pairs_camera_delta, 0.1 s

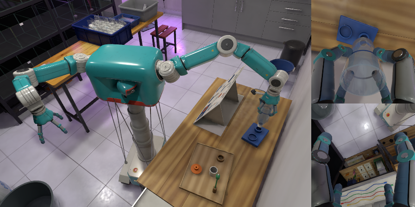R -490 122 987, 10 71 70, 96 13 -26, 126, tips 0 -73 123, 72 0 123, 0 72 123, -72 0 123. L 602 36 1132, 9 71 70, -32 -64 69, 52, tips 0 32 123, 32 0 122, 0 -33 123, -33 0 123. Base. Camera 1083, -10 -71 -70

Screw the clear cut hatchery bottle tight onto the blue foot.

R: position x=+0 y=+0 z=+0 middle middle_x=+0 middle_y=+0 middle_z=+0 ring ring_x=+0 ring_y=+0 ring_z=+0 | L: position x=+2 y=+3 z=+5 rotation rx=-0.1 ry=+0.0 rz=-0.4 grip=-15 thumb thumb_x=+0 thumb_y=-19 thumb_z=-7 index index_x=-26 index_y=+0 index_z=-10 middle middle_x=+0 middle_y=+27 middle_z=-10 ring ring_x=+27 ring_y=+0 ring_z=-11 | base forward=+0 left=+0 turn_left=+0.0
